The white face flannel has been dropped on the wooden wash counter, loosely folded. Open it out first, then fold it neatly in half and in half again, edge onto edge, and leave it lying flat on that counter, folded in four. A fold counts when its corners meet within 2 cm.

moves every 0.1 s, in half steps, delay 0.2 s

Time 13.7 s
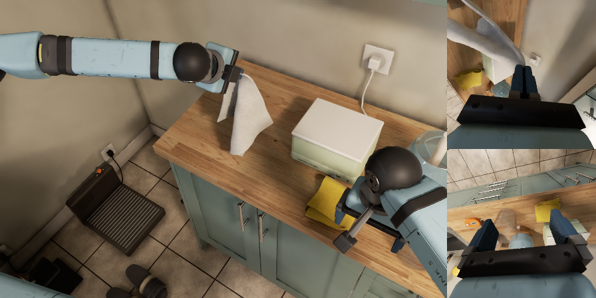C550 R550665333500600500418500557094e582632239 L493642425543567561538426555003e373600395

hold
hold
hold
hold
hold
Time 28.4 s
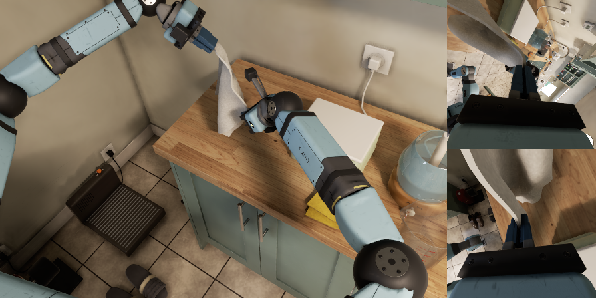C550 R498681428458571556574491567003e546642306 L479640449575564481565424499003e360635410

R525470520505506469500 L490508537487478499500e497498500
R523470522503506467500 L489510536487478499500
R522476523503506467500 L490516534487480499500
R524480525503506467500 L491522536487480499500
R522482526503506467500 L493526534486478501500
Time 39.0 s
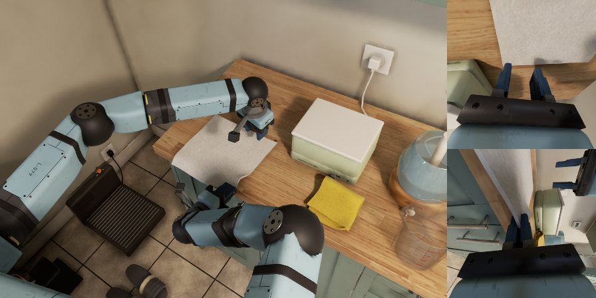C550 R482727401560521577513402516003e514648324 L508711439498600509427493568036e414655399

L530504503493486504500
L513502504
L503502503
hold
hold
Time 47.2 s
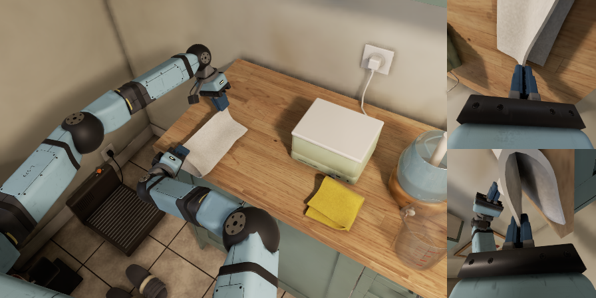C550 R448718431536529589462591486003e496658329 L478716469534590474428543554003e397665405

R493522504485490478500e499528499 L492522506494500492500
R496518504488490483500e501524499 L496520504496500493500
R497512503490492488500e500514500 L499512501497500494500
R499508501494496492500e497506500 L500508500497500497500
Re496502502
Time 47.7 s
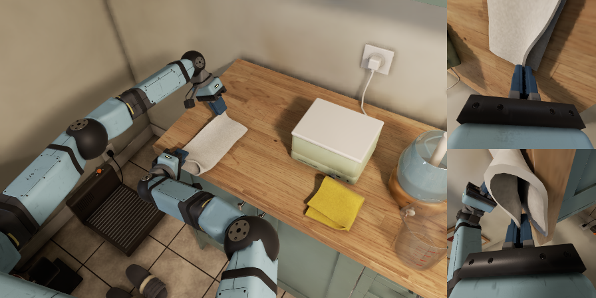C550 R446723432533534588479594472003e496665328 L476721470540587471431549552003e397670404

L500500500
hold
hold
R497500500497498500500
R494498503496496502500
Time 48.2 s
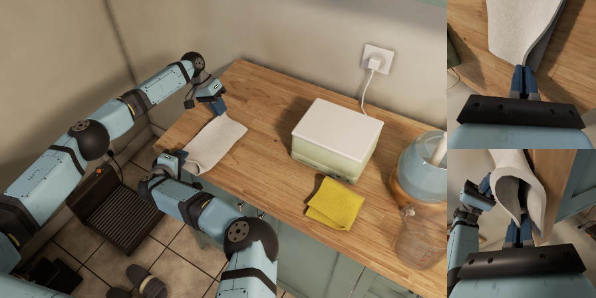C550 R446723432533534588480594471003e496665328 L476721470540587470431550552003e398670404

R494494503497496503500
R497494503499496501510 L500500500500500500515
R499496501
hold
hold
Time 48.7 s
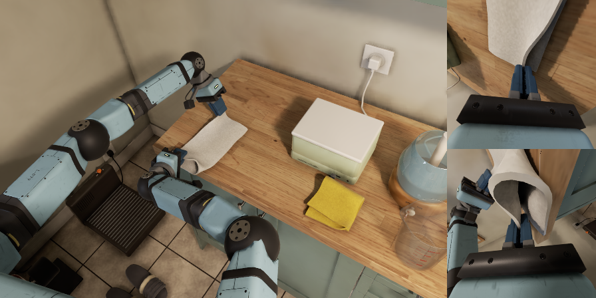C550 R445722432530536588480593469013e497664328 L476721470540587470431550552018e398670404

R499498499 L496500502
R494494483 L486498509
R490486466 L475496518
R490482458 L471488522
R495482452500500500511e528482496 L475476518
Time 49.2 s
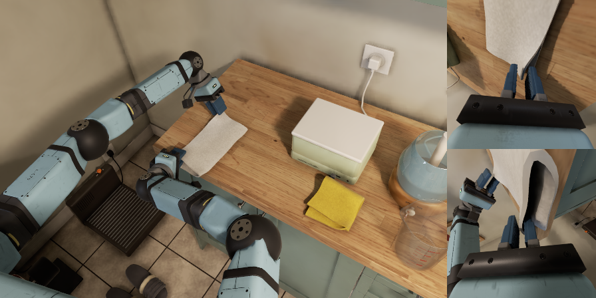C550 R444721429530536588480593469013e498662328 L473721472540587470431550552018e398669404

R512478440500500506500e549474491 L487452499
R530474430500500511522 L498434482503502500504
R544472421499500513500 L498448473510512501500
R554472416501500514512e578438472 L495474470517522502507
R559472419501500514500e578436466 L489494468520526502500
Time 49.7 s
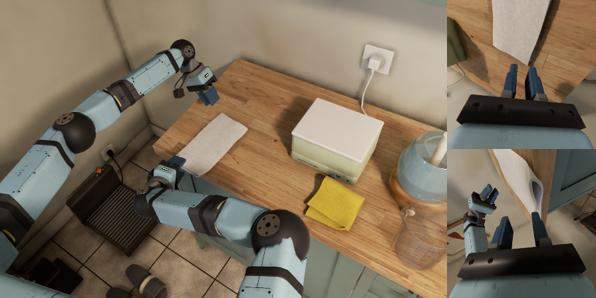C550 R448714411527538588474591469036e514653324 L470708471538588472433548556021e387665408

R561472420498500514511e571430462 L486496465520528502504
R569472425499502516500e576434453 L484498461521528503500
R578472433499502516510e584454445 L487498458521528503504
R586474440498502514500e592474436 L486502459521528503500
R589476446498502514510 L486500459521528503504
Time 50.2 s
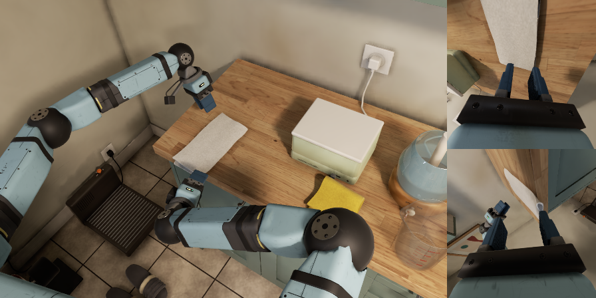C550 R466706389522542588461587469069e535637313 L466707461529594482449531580033e371663411

R590476447499502516500 L484500458520528502500
R590474447499502516510 L486500459520528502503e459486500
R589474449498502514500 L486500459521528503500
R585476450499502513505 L486498459521528503504
R568482456499502510500 L486498459521528503500
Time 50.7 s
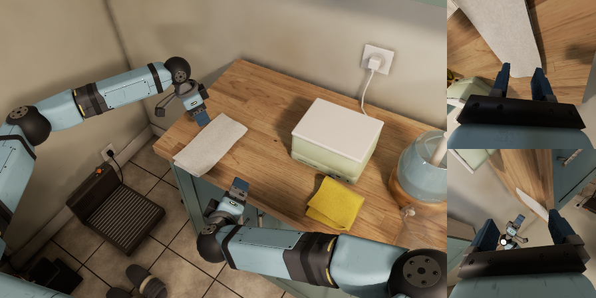C550 R491699374517546587449580468089e560631290 L462708449524597495473512596040e360660411

R547486470499502507500 L486500459521528503504
R524492486 L486500462521528503500
R508498497 L486500462521528503504
L486500459521528503500
L487500458521528503504
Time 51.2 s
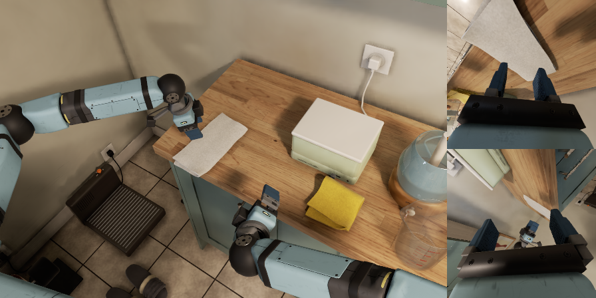C550 R502696367515547587444577468094e568629276 L458707438521597510500490599052e351658411

L489500459520526502500e476490497
L487500461520526502503e476484497
L485502464521528503500e479488497
Re501502499 L485506464523528505500e477498495
L480512460526524502500
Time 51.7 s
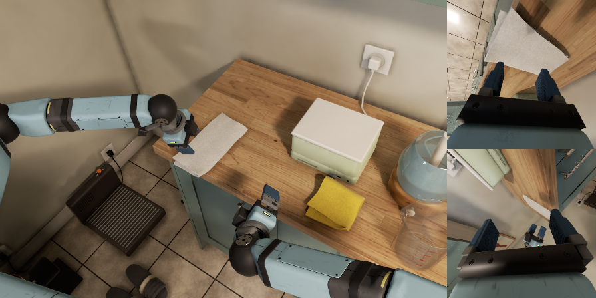C550 R502696367515547587444577468094e568629276 L454707427523594524526470592059e344656410

L476520453525522499500
R500502500 L471528452527520498500
L471532454528518499500
L476528464523514499500
L482518475515510498500
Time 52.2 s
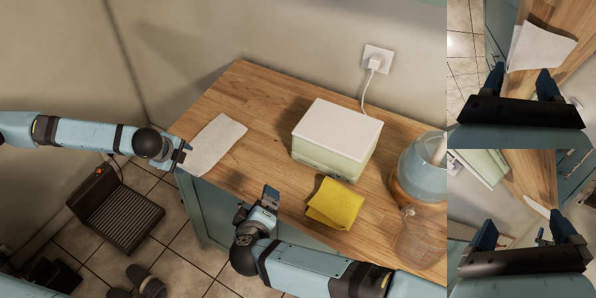C550 R502696367515547587444577468094e569629276 L447713415530585542544448574059e335658408

L490510488508506500500
L497504497503502500500
hold
hold
L504508504507500496500
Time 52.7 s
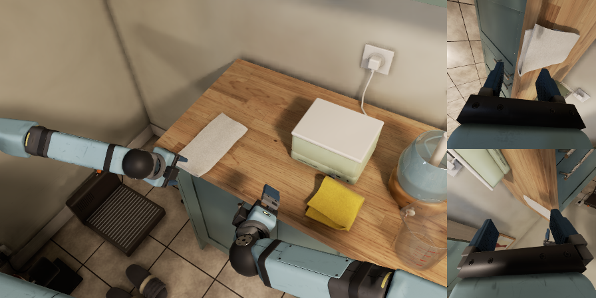C550 R502696367515547587444577468094e568629276 L445716412533582547547442567059e333660407

L506518508515500490500
L509528511522500485500
L513534515528500482500e504530498
L513536515530500479500e506536497
L513534515530500479500e504542496
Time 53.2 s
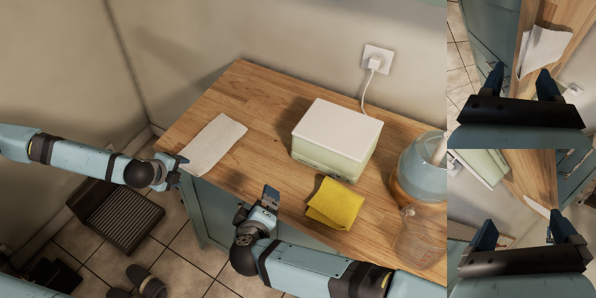C550 R502696367515547587444577468094e569629276 L447721414541569559540428557059e333665406

L512526517523500484500e507538496
L512518519517500488500e507522498
L517510526510500493500
L521506530
L521502530
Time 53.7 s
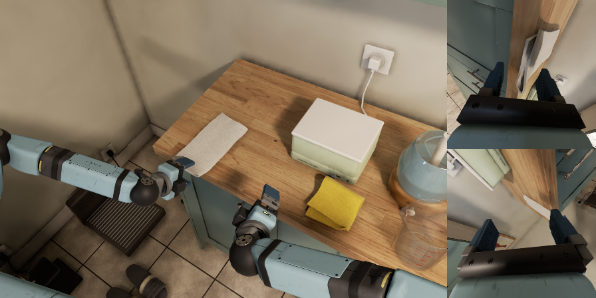C550 R502696367515547587444577468094e568629276 L451728420549550571529414541059e335673406

L518500528500500500486
L509496514
L501492499500500500471
L496490493
L499484499501500499484
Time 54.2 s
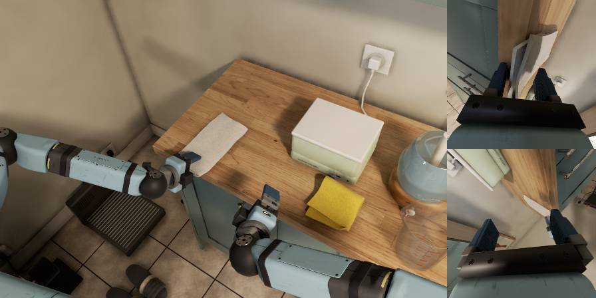C550 R502696367515547587444577468094e568629276 L454728424549551571529414542031e338673406

L498496496
L499494499501500499491
L497500497501500499492
L499504499
hold
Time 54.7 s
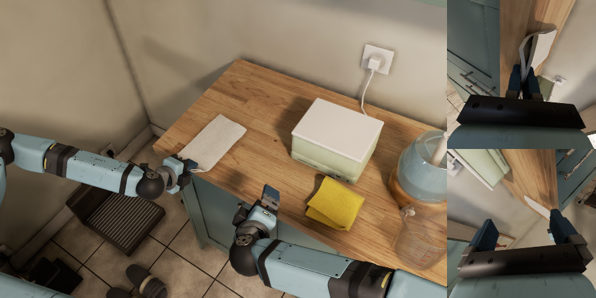C550 R502696367515547587444577468094e569629276 L453727423549550571528414541009e336673406

L499502499500500500495
L499502499500500500495
L500502500500500500495
hold
hold
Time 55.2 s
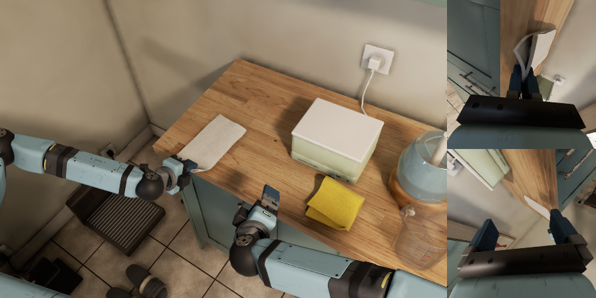C550 R502696367515547587444577468094e569629276 L453727423550549571528413541007e336673406

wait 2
L497498497492500506500
L497492494485500510500
L496482493481500515500
L494472492475500518500
L491458489472500518500e500450506
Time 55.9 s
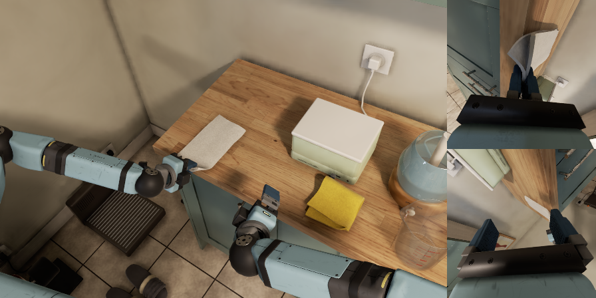C550 R502696367515547587444577468094e569629276 L453724422546559567534419548006e336670407

L491450489472500518500e503444506
L497450494472500521500
L503454503472500521500
L509460511471498519500
L512468517471498519500
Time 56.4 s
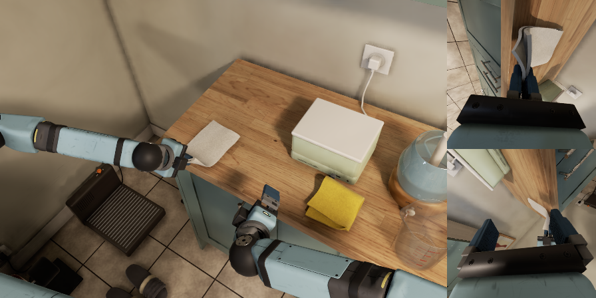C550 R502696367515547587444577468094e568629276 L452711421532583547547444568006e338657408

L519474523472500518500
L522476529472500518500
L525476532471500519500
L524478530474500519500
L521482525481500515500
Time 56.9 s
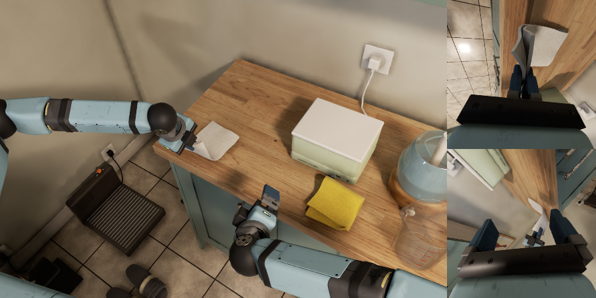C550 R502696367515547587444577468094e568629276 L457704427517595525554470579006e349651410

L513486518486500509500
L506494508493500504500e516492501
Le506492500
L500500500
hold
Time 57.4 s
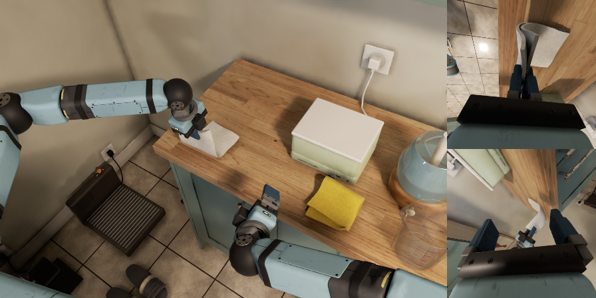C550 R502696367515547587444577468094e569629276 L460701431509599514556483581006e357649411

L499500501499500501500
L503504506494500503500
L512510514488500508500
L518518525481500512500
L524524533477500516500
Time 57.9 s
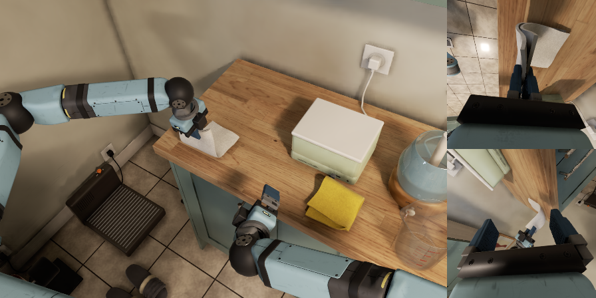C550 R502696367515547587444577468094e569629276 L461703433505600508557491582006e359650411

L525526537474500519500
L527526536472500521500
L522524532474500519500
L518524528478500515500
L516526523482500513500
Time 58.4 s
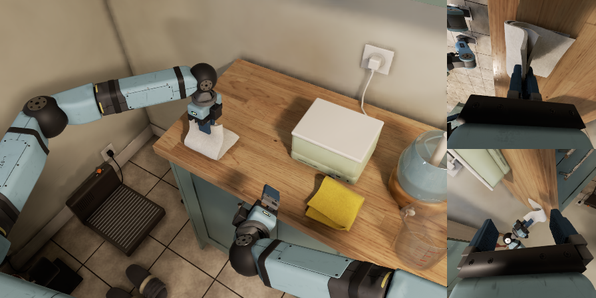C550 R502696367515547587444577468094e568629276 L468709442489598484556519581006e381655410

L516528523485500510500
L516532523485500510500
L515534522486500512500
L513532518488500510500
L512528517489500509500
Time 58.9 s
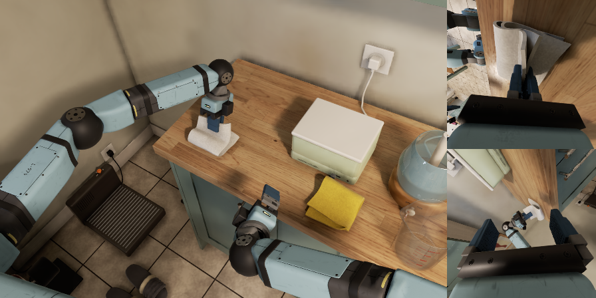C550 R502696367515547587444577468094e568629276 L472718449478592467552539576006e402662404

L507518510495500506500
L503508503
hold
L501504501500500500500
hold
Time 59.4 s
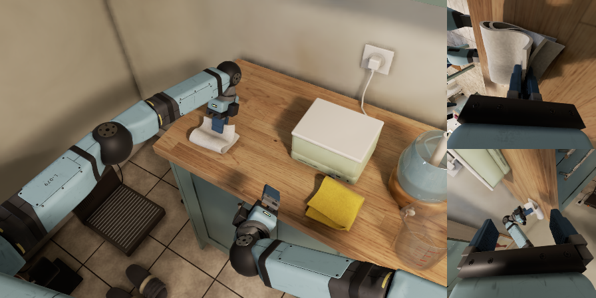C550 R502696367515547587444577468094e568629276 L473721451475590464551544574006e416666397

hold
L499502499
L496500496500500500522
hold
hold
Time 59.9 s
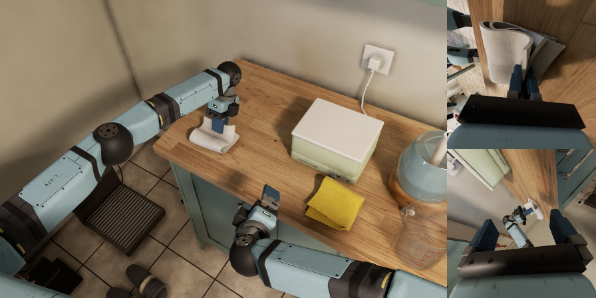C550 R502696367515547587444577468094e569629276 L473721450475589463551545573006e415666397

hold
L501500501503500500500
L504498507507500496500
L510494515512500492500
L515490525519500488500
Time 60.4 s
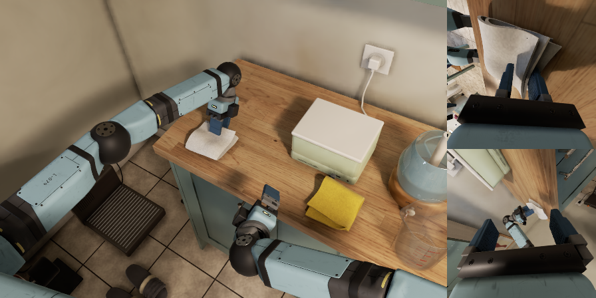C550 R502696367515547587444577468094e568629276 L474721451476591465552542574028e413665398

L521488528523502484500
L518478528523502484500e465472517
L509466519522500485497e454464526
L492448500518500487497e421456535
L472440477515500490496
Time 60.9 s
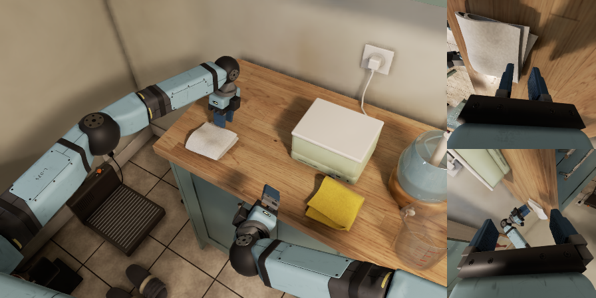C550 R502696367515547587444577468094e568630276 L478716457488598485556519580026e405659402

L453456459515500490500
L444480448514500488500
L452496455511500491500
L465500467508500494500
L482500484
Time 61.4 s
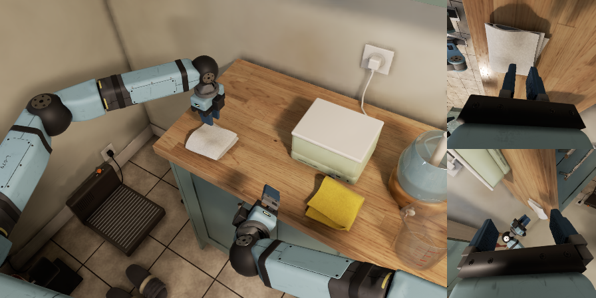C550 R502696367515547587444577468094e569630276 L467706447498600499558502582022e375651411

hold
L500500500
hold
L497504500500500500495
L484518496e483500501
